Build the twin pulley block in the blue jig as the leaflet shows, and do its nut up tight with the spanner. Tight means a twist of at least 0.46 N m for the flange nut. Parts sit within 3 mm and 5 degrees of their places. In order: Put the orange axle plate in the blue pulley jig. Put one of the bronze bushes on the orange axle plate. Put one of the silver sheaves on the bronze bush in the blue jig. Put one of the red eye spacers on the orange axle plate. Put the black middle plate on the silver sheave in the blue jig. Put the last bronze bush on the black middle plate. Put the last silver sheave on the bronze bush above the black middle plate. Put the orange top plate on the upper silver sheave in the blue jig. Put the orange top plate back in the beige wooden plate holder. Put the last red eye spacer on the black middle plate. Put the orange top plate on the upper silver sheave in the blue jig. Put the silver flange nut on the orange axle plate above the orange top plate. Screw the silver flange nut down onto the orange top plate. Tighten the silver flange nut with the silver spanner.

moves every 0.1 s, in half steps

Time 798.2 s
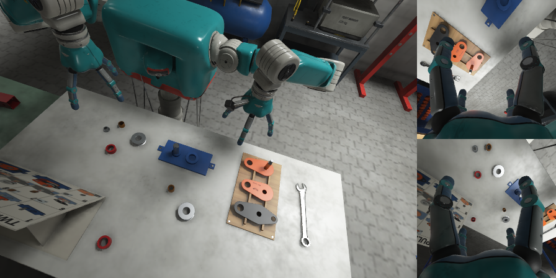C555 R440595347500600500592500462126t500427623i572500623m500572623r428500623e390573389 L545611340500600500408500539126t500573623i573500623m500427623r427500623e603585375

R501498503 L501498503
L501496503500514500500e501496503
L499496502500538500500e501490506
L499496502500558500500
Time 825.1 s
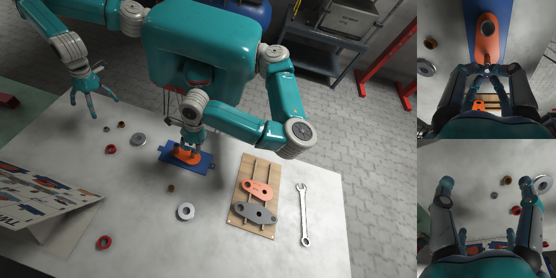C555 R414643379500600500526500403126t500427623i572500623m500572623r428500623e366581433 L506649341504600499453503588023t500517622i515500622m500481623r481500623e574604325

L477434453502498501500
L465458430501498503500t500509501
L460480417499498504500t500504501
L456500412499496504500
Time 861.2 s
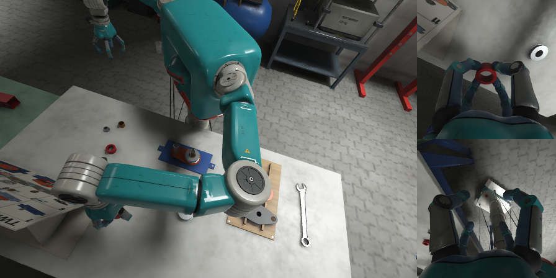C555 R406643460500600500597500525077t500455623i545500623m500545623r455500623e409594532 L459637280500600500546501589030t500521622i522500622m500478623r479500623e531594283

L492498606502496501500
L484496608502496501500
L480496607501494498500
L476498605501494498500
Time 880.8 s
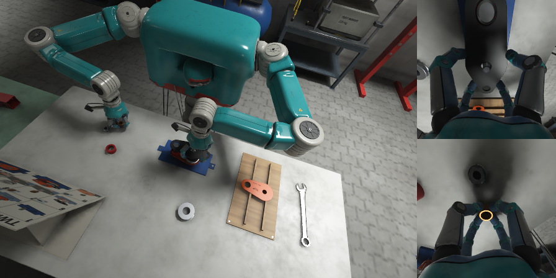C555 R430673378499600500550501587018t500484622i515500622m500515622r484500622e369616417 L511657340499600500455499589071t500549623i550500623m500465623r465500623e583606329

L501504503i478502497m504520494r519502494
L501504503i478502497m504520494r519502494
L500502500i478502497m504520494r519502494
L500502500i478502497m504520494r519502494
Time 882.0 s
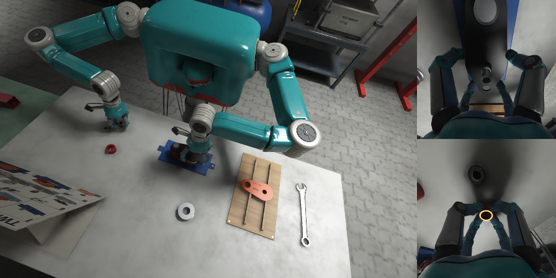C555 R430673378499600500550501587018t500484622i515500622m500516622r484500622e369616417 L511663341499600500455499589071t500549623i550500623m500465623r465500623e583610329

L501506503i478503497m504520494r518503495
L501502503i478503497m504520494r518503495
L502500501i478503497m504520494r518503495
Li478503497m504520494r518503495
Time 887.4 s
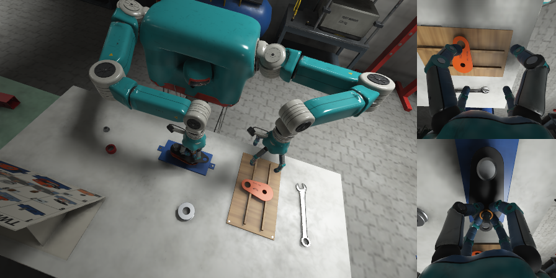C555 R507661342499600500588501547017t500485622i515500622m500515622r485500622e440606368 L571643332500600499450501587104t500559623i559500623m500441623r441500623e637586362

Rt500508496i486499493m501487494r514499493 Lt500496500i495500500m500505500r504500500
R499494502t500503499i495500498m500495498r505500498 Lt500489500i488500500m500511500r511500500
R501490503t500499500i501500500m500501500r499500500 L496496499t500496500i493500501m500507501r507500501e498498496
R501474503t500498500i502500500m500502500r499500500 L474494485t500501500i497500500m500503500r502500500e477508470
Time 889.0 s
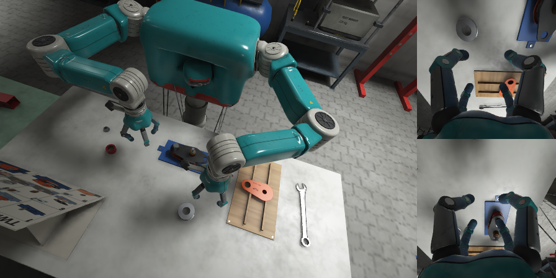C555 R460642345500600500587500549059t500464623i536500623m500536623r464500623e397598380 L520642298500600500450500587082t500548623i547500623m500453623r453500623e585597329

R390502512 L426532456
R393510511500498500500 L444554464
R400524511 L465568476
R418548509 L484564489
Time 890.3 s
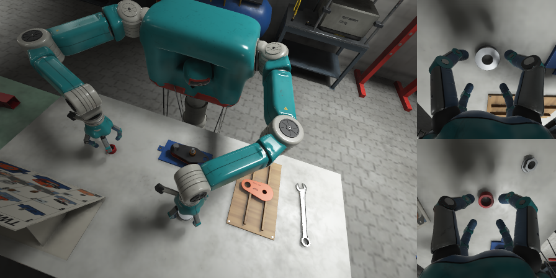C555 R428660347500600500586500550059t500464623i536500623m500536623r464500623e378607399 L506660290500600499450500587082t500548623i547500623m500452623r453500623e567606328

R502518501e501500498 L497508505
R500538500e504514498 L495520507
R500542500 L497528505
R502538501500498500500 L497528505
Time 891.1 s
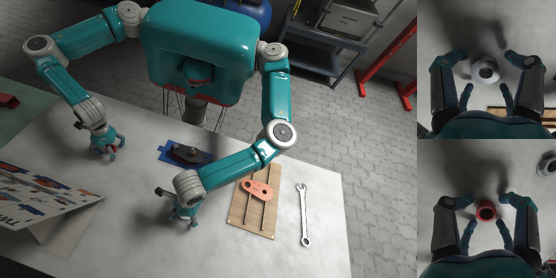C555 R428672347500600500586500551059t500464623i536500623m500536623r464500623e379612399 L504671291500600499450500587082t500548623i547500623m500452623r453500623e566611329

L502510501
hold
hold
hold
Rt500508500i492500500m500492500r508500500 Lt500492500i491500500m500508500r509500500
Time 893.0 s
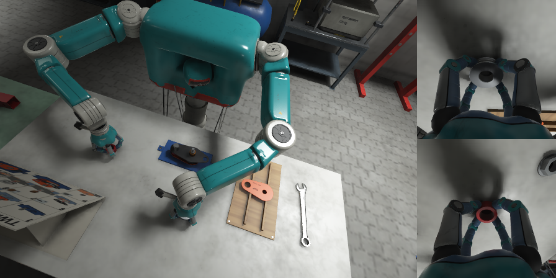C555 R428673347500600500586500551030t500479623i522500622m500521623r479500622e379612399 L505673291500600499450500587046t500529622i530500622m500470623r470500622e566612329

R499474502 L502474501
R499446502 L502448501
R499422502500502500500 L503424507
R497406508 L500412514
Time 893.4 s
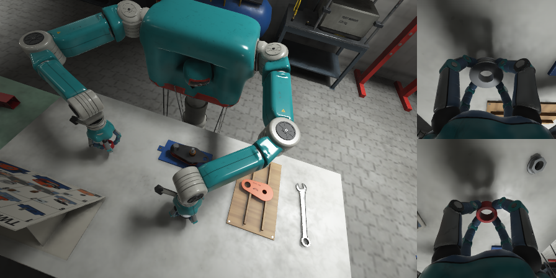C555 R428663347500600500586500551030t500479623i522500622m500521623r479500622e378607399 L505664291500600499450500587046t500529622i530500622m500470623r470500622e567607329

R492400519500502500500 L501408530502502501500
R487404533 L502414550
R480414550500502500500 L503432570500502500500
R474430567 L505452588
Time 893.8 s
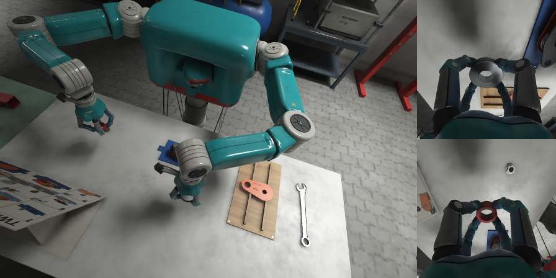C555 R425642353500600499587500549029t500479623i522500622m500521623r479500622e374597404 L505646301499600500451500587046t500529622i530500622m500470623r470500622e572599328

R465458583502502501500 L508472598501502498500
R460482594502504501500 L509486601
R462496595e466470598 L508492605
R466502586e473474596 L507494607500502500500
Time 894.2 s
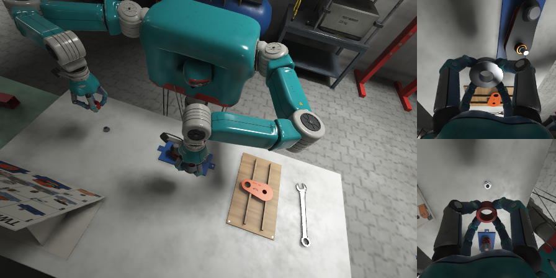C555 R416637372499600500588501547029t500479623i522500622m500521623r479500622e365590423 L506643323500600500452500588046t500529622i530500622m500470623r470500622e578599328

R479516556e485490565 L504498600e499512502
R489530526 L502504589
R496524509 L502524557503502499500
R501506503 L505536525
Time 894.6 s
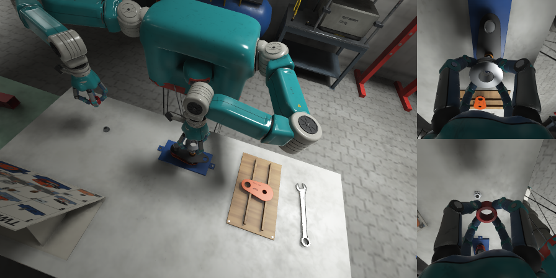C555 R413642380499600500588500548029t500479623i522500622m500521623r479500622e363590432 L507644340500600499453501588046t500529622i530500622m500470623r470500622e577602328

L503526509
hold
L499498502
hold
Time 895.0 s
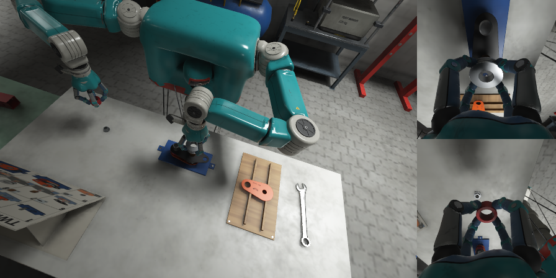C555 R413643380499600500588500548029t500479623i522500622m500521623r479500622e363590432 L507649342500600500454500589046t500529622i530500622m500470623r470500622e578604328

hold
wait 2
L501500498
L501506496
L501510498
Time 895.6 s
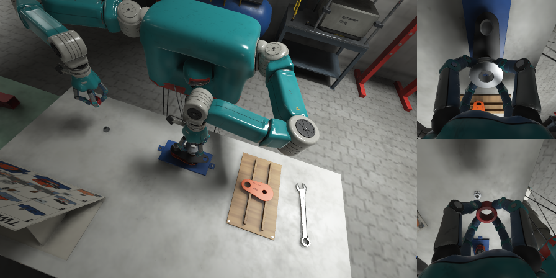C555 R413643380499600500588501548029t500479623i522500622m500521623r479500622e363590432 L507650342500600500454500589046t500529622i530500622m500470623r470500622e578605328

L502512501
L501512503
L499514502
L499514502
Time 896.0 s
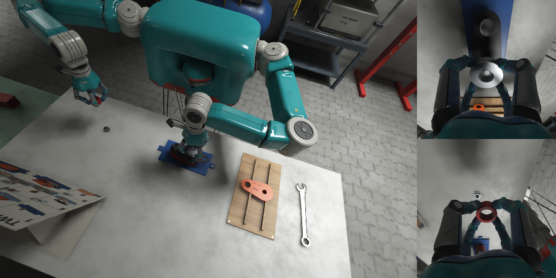C555 R413643380499600500588501548029t500479623i522500622m500521623r479500622e363590432 L507654341500600500454500589046t500529622i530500622m500470623r470500622e578607329

L501512503
L501506503
hold
hold
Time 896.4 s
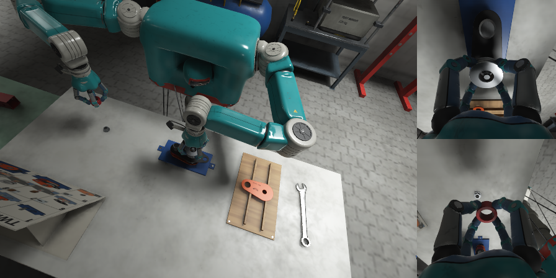C555 R413643380499600500588500548029t500479623i522500622m500521623r479500622e363590432 L507656342500600500454500589046t500529622i530500622m500470623r470500622e578608329

hold
hold
L499500502
L499504502
L499506502
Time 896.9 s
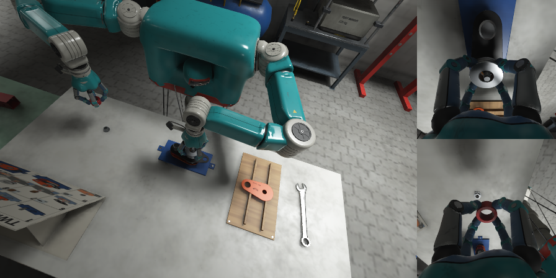C555 R413643380499600500588500548029t500479623i522500622m500521623r479500622e363590432 L507657342500600500454500589046t500529622i530500622m500470623r470500622e578609329

L502508501
L502512501
L500516500
L500512500
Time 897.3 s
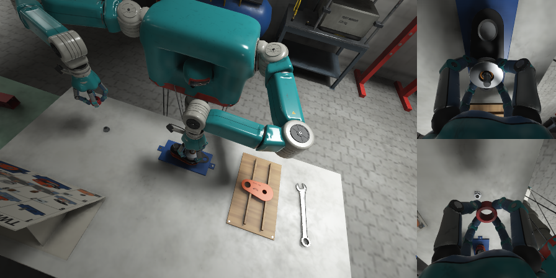C555 R413643380499600500588500548029t500479623i522500622m500521623r479500622e363590432 L507661342500600500454500589046t500529622i529500622m500470622r470500622e578611329

L501506503
L499502502
hold
hold
hold
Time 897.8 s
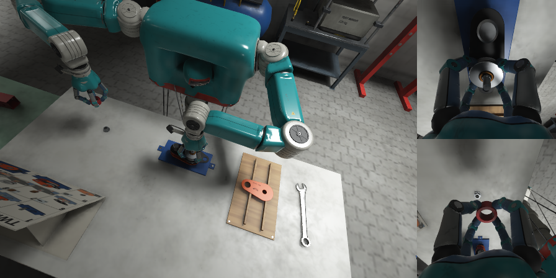C555 R413642380499600500588501548029t500479623i522500622m500521623r479500622e363590432 L507662342500600500454500589046t500529622i529500622m500470622r470500622e578611329

R528498488 L502494501t500494498i491500497m500509497r509500497
R557498476 L502488501t500501500i499500500m500501500r501500500
R579496467 L500474500t500502500i501500500m500499500r498500500
R590496465500502500500 L500456500t500503500i503500500m500497500r497500500
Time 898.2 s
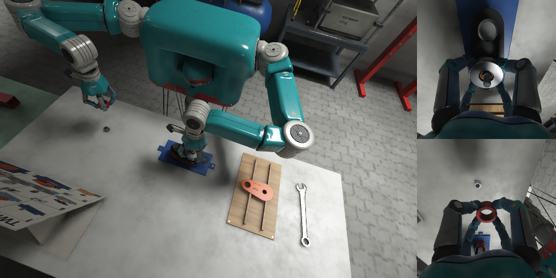C555 R422643377499600500588500548029t500479623i522500622m500521623r479500622e366594419 L507661342500600500454500589048t500530623i531500623m500469623r469500623e578610329

R591496466 L503434499500502500500t500503500i504500500m500497500r497500500
R591496466 L511418498500506500500t500508500i508500500m500492500r492500500
R594496462 L536426486500516500500t500512500i512500500m500488500r487500500
R593496460 L566448470498524499500m500490500r487500500
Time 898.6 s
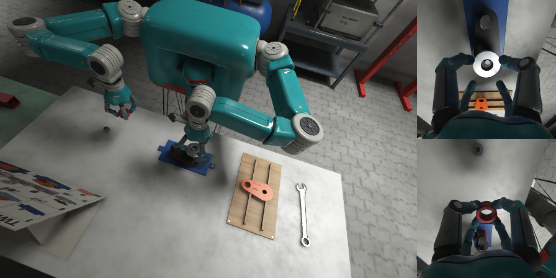C555 R444643367499600500588500547029t500479623i522500622m500521623r479500622e379598396 L510645340500600500459500591064t500539623i538500623m500462623r462500623e581602328

R595496461 L588474461500530500500r493500500
R595494461 L596490459500534500500
R595494461 L594496458500536500500
R596494462 L590496457500536500500
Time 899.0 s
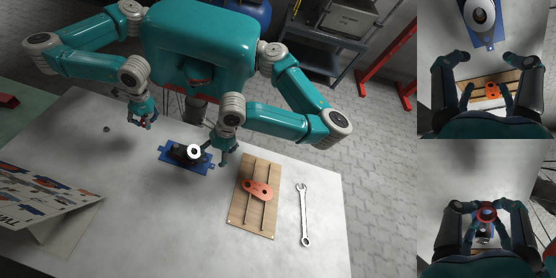C555 R465642358499600501588500547029t500479623i522500622m500521623r479500622e397598380 L530642331499600500483500598076t500545623i544500623m500456623r455500623e602599333

R596496462 L590494457500536500500
R593500460 L592496459498536499500
R584516463e579500469 L593496460498536499500
R569532470 L596498459500536500500
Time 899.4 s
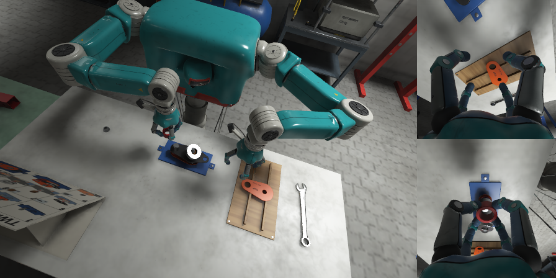C555 R486644350499600501588500547029t500479623i522500622m500521623r479500622e417598371 L551642322499600499510501600076t500545623i544500623m500455623r455500623e619596343

R542540481 L593510460500532500500
R517540492 L586526460500530500500
R503524499 L564550466499524497500
L542570478499516497500
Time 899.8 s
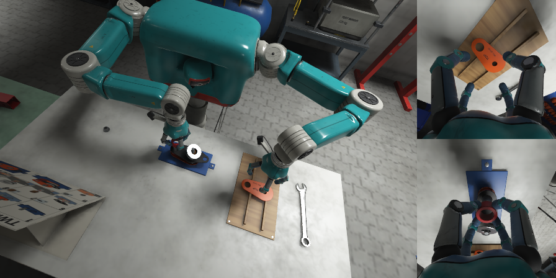C555 R491652347499600500588500547029t500479623i522500622m500521623r479500622e423602370 L569648313499600500531500595076t500545623i544500623m500455623r455500623e630596352

R499498502 L522568489
L509552497
L502528501
hold
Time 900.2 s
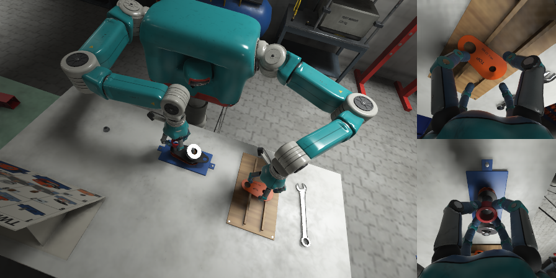C555 R491653347500600500588500547029t500479623i522500622m500521623r479500622e423602370 L572661311500600500534500594076t500545623i544500623m500455623r455500623e631600353

hold
hold
hold
R501500503
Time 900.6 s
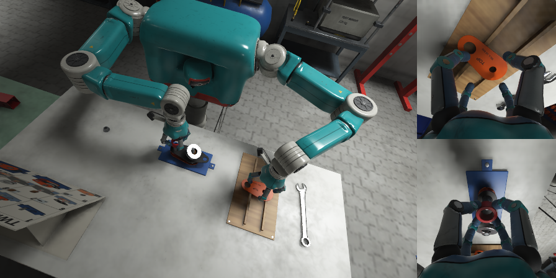C555 R491653347500600500588500547029t500479623i522500622m500521623r479500622e423602370 L572661311500600500534500594076t500545623i544500623m500455623r455500623e631600353

R499504504
R498510506
R499512504
R501514503
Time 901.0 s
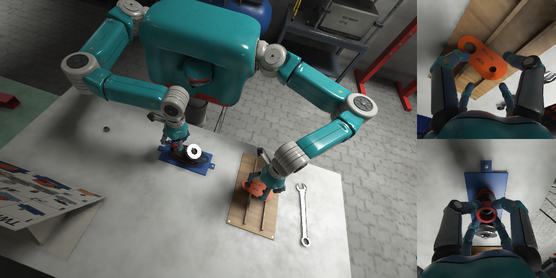C555 R491655348499600500588500547029t500479623i522500622m500521623r479500622e422604370 L572661311500600500534500594076t500545623i544500623m500455623r455500623e631600353

R499514502
R499518502
R498520503
R498514503
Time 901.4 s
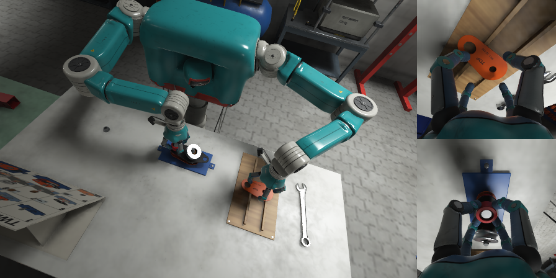C555 R491659347500600500588500547029t500479623i521500622m500521623r479500622e422606370 L572661311500600500534500594076t500545623i544500623m500455623r455500623e631600353

R498508503500500500500
R498504503
hold
hold
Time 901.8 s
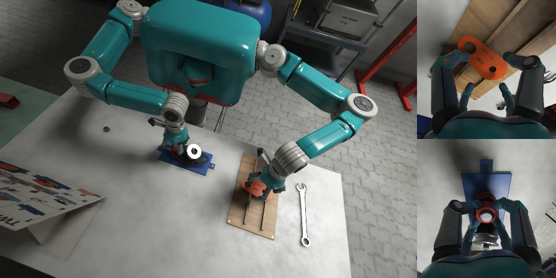C555 R491661348500600500588500547029t500479623i521500622m500521623r479500622e422607370 L572661311500600500534500594076t500545623i544500623m500455623r455500623e631600353

R499498502
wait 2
R499494502t500510496i487500495m501485494r514500495
R499490502t500504498i495500498m500495498r505500498
R499472502t500499500i501500500m500501500r499500500
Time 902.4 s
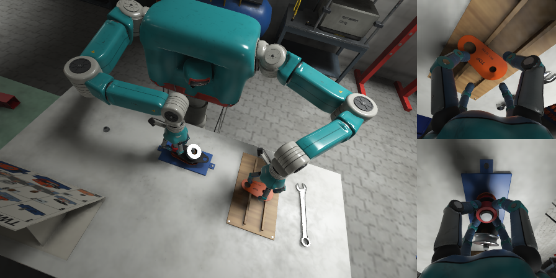C555 R491661347500600500588500547030t500478623i522500622m500522623r478500623e422607370 L572661311500600500534500594076t500545623i544500623m500455623r455500623e631600353

R497452501t500498500i502500500m500502500r498500500
R493430503500496500500t500497500i503500500m500503500r497500500
R487416505500490500500t500496500i504500500m500503500r497500500
R455430515500482500500t500490500i510500500m500510500r490500500
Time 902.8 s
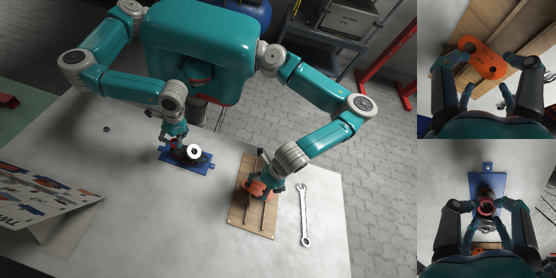C555 R489647348500600500587500550037t500475623i525500623m500525623r475500623e421600370 L572661311500600500534500594076t500545623i544500623m500455623r455500623e631600353

R420458528500476500500
R400482536500472500500t500493500
R395494537500468500500r496500500
R397498536500466500500
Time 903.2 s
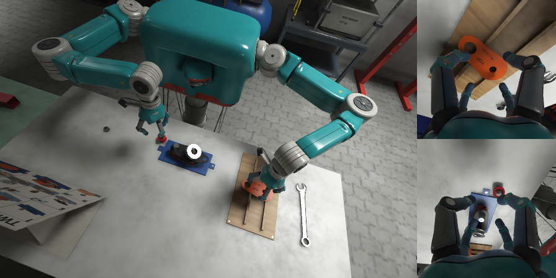C555 R469642354500600499574500567054t500466623i533500623m500534623r467500623e401598378 L572661311500600500534500594076t500545623i544500623m500455623r455500623e631600353

R397496536502466501500e407494565
R395494537502464501500
R395494537500464500500
R395496537500466500500
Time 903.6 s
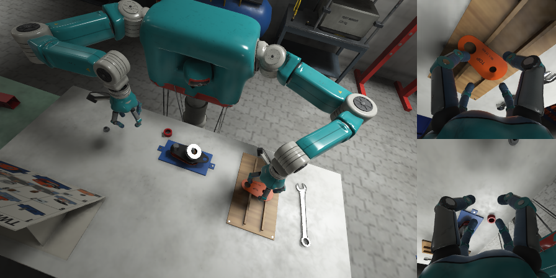C555 R446642362500600499554500584055t500466623i534500623m500534623r466500623e381597394 L572661311500600500534500594076t500545623i544500623m500455623r455500623e631600353

R396498538502466501500
R401504534502468501500
R406518530500472500500
R425544524500478500500
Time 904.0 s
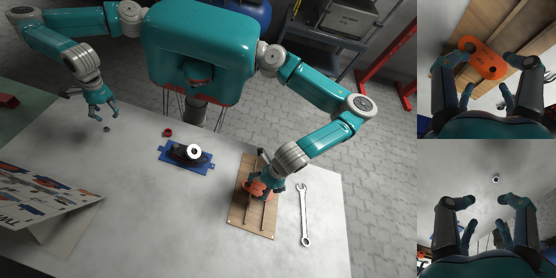C555 R423644369501600500532500595055t500466623i534500623m500534623r466500623e368596415 L572661311500600500534500594076t500545623i544500623m500455623r455500623e631600353

R447566517499484502500
R472568510
R491556503
R499532502
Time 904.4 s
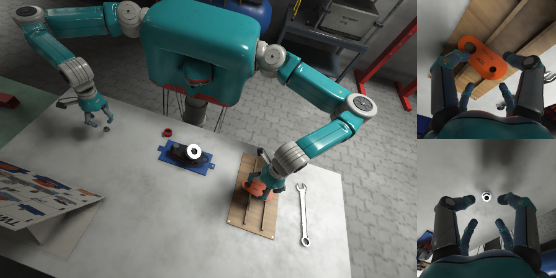C555 R416658371500600500526500597055t500466623i534500623m500534623r466500623e365602422 L572661311500600500534500594076t500545623i544500623m500455623r455500623e631600353

R500510500500500500500
R500500500
R501498503
hold
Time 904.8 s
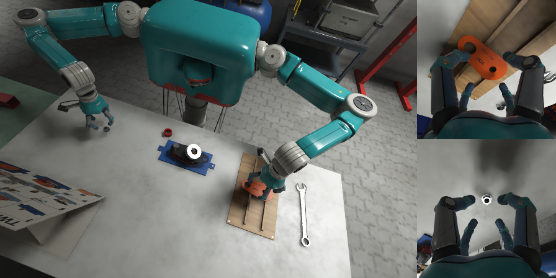C555 R415660371500600500525500597055t500466623i534500623m500534623r466500623e365603422 L572661311500600500534500594076t500545623i544500623m500455623r455500623e631600353

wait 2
Lt500502501i503500501m500498501r498500501
Lt500509502i514500501m500491502r487500501
Lt500517502i535500496m500482502r469500498
Lt500521501i545500488m500477500r460500490
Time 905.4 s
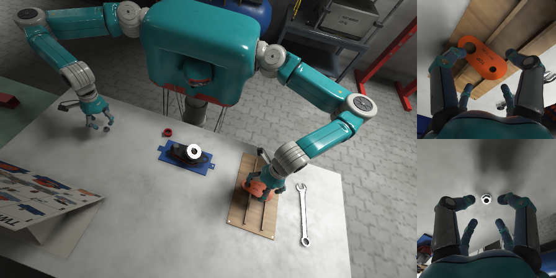C555 R416660371500600500526500597055t500466623i534500623m500534623r466500623e365603422 L572661311500600500534500594092t500553625i558500624m500447625r443500624e631600353

Lt500518499i533500489m500480498r463500485
Lt500512498i519500489r479500489
Li509500493r488500492
Li507500495r494500496
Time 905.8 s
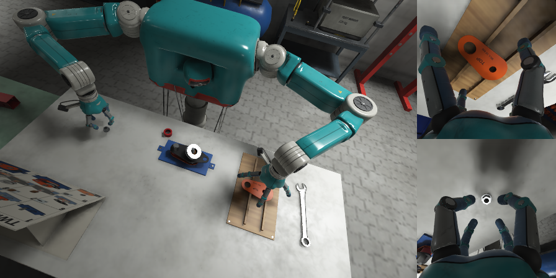C555 R416660371500600500526500597055t500466623i534500623m500534623r466500623e365603422 L572661311500600500534500594126t500572623i592500612m500428623r408500612e631600353

hold
L501502503499502502500t500490500m500509500r498500498
L499512502499504502500t500487500m500512500
L499522502500504500500t500488500m500512500
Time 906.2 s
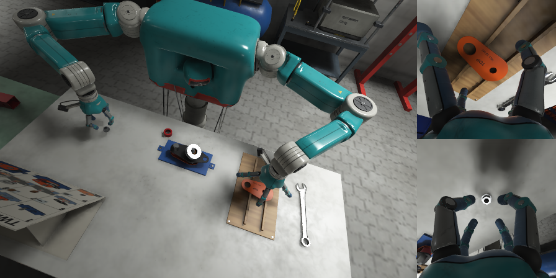C555 R416660371500600500526500597055t500466623i534500623m500534623r466500623e365603422 L572662312499600500536501593116t500564624i595500610m500435624r405500610e631601353

L499530502t500492500m500511500
L499530502t500494500m500511500
L501524503t500495500m500511500
L501512503t500495500m500504500
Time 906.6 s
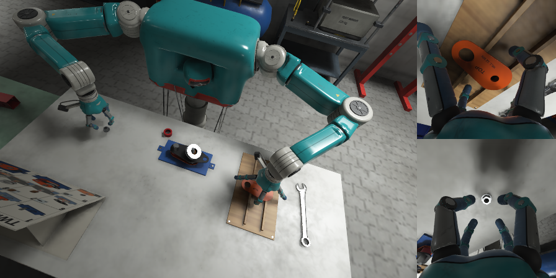C555 R416660371500600500526500597055t500466623i534500623m500534623r466500623e365603422 L571669312500600500536500593094t500555624i595500610m500448623r407500612e630604353

L500502500t500494500m500504500
L500498500t500503500
Lt500498500i500500499m500511499r498500498
Lt500498500i501500499m500502500r496500497
